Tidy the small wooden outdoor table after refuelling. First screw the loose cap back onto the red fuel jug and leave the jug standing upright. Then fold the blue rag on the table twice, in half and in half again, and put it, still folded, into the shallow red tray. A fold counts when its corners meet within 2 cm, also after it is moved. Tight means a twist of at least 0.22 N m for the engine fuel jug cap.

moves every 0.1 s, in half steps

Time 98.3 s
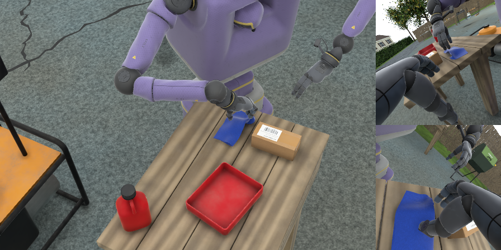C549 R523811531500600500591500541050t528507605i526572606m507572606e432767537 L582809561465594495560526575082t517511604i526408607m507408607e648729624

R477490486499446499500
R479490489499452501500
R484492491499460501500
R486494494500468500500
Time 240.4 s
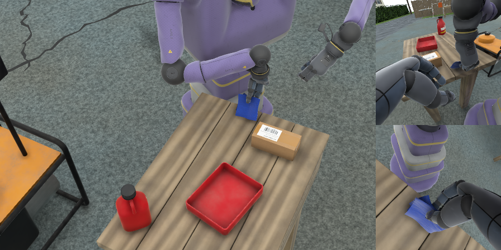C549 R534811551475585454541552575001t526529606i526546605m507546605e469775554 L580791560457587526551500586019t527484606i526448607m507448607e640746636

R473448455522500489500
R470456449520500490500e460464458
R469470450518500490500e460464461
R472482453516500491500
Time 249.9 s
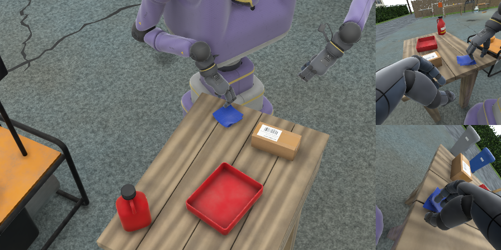C549 R508816559490599504572510432031t527525606i526572607m507572607e438780619 L580791560457587526551500586019t527484606i526448607m507448607e640746635

R491512511
R491512511500500500500
R492512509
R494510508
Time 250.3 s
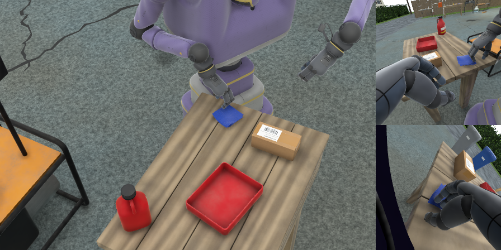C549 R506819561490599505572510432031t527525606i526572607m507572607e436779621 L580791560457587526551500586019t527484606i526448607m507448607e640746635

R495506507
R498502504
hold
hold
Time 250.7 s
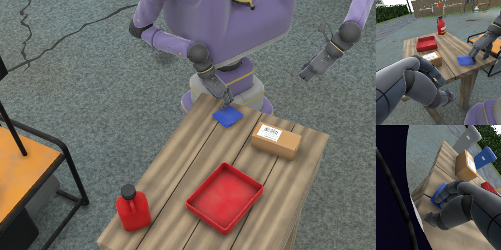C549 R506821562490599505572510432031t527525606i526572607m507572607e436778622 L580791560457587526551500586019t527484606i526448607m507448607e640746635

R499492501
R499484501
R499478499499494499500
R499476493497486497500
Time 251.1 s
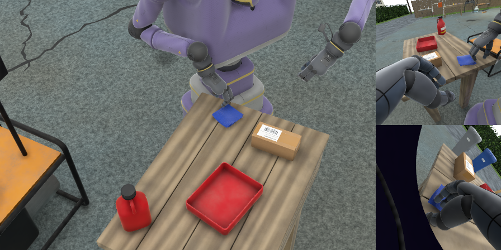C549 R506817561491599504575509434031t527525606i526572607m507572607e435778621 L580791560457587526551500586019t527484606i526448607m507448607e640746635

R501480489496478496500
R502486487496470496500
R503490489499466496500
R503494489500466497500
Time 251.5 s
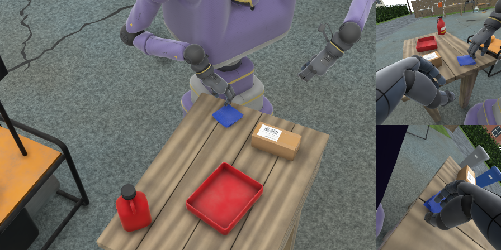C549 R507815558493600500588506452031t527525606i526572607m507572607e429777611 L580791560457587526551500586019t527484606i526448607m507448607e640746635

R505498488499466499500
R506500486500466497500
R506500486500466497500e486492443
R505498488500466497500e490490444
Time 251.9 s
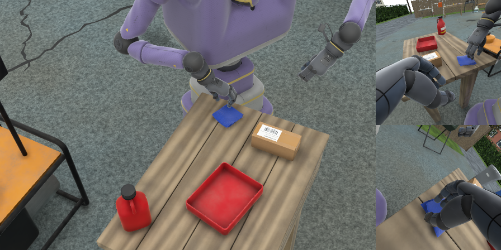C549 R508815555495600498597504477031t527525606i526572607m507572607e424776597 L580791560457587526551500586019t527484606i526448607m507448607e640746635

R505498488500464497500e491488441
R505498488499466499500
R506498486497466497500
R506498486499466496500
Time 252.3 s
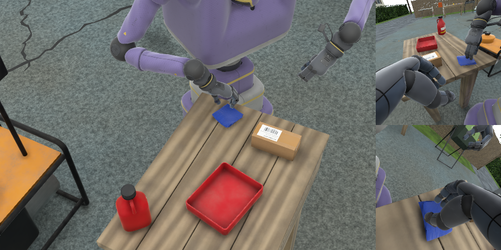C549 R509815552498600497600502503031t527525606i526572607m507572607e423773585 L580791560457587526551500586019t527484606i526448607m507448607e640746635

R504498486500466497500
R505498488500466497500
R505500488499466499500
R505500488499466499500
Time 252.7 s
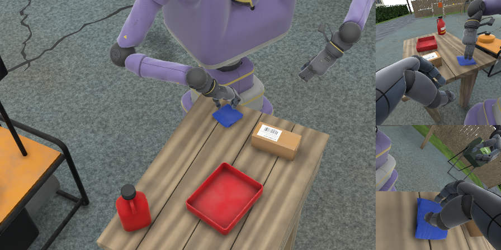C549 R510816549500600496596501529031t527525606i526572607m507572607e424770575 L580791560457587526551500586019t527484606i526448607m507448607e640746635

R506498486500464497500
R506498486500464497500
R505498488499468499500
R506498489499470499500
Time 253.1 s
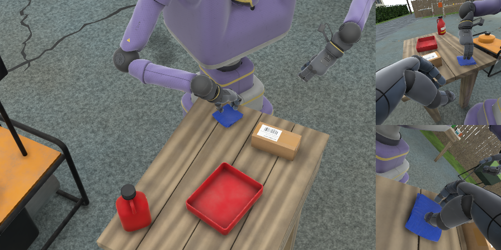C549 R512816545503600496585499552031t527525606i526572607m507572607e428769566 L580791560457587526551500586019t527484606i526448607m507448607e640746635

R505498490500472497500
R505498493500476497500
R503498495500484500500
R502498496500490500500
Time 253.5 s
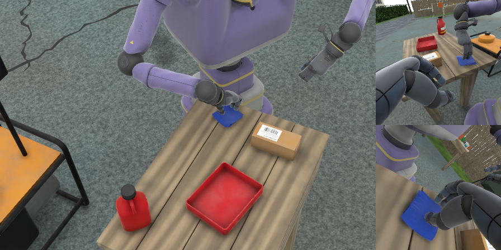C549 R513816543505600497576498565031t527525606i526572607m507572607e432769562 L580791560457587526551500586019t527484606i526448607m507448607e640746635

R500498500500494500500
hold
hold
R499508501
